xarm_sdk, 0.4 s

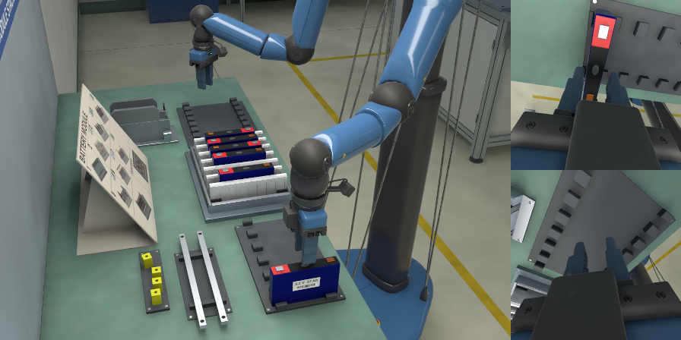R 333 -499 118, 0 0 -100, -92 -40 0, 28. L 608 370 123, 0 0 -100, -35 -93 0, 33. Base. Camera 1218 1067 895, -48 -70 -53, -82 57 0
right.set_servo_cartesian([333.3, -498.6, 118.0, 179.9, 0.0, -66.6])
right.set_gripper_position(252)
left.set_servo_cartesian([608.2, 369.9, 123.1, 179.9, 0.2, -20.8])
left.set_gripper_position(301)
base.move(0.0, 0.0, 0.0)

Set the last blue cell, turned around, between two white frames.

left.set_servo_cartesian([606.6, 370.1, 90.8, 179.7, -0.2, -20.3])
